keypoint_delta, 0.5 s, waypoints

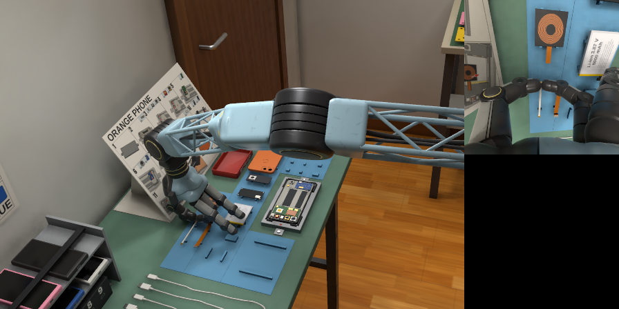R -218 1023 1121, 12 99 2, 91 -10 -40, 0, tips 0 -13 158, 30 120 162, 0 9 160, -30 123 159. Camera 1034, -7 59 81, 99 12 0

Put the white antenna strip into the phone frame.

R504489502t500502499i500500500m500498499r500493506
